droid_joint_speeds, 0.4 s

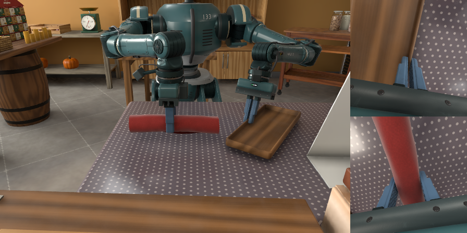R joints 87 13 -78 50 -100 96 -45, 611 -123 74, 0 0 -100, -99 16 0, 40. L joints 71 40 -71 101 71 -80 16, 518 128 33, 25 -23 -94, -66 -75 0, 5. Torso joints 228. Base. Camera 1249 -162 386, -91 7 -41, 8 100 -1

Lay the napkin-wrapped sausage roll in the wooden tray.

[-0.08, 0.62, 0.06, 0.99, 0.08, 0.08, 0.17, 0.72, 0.13, -0.59, -0.10, -0.34, -0.03, -0.03, -0.01, 1.00, 0.000, 0.000, 0.000, 0.000]
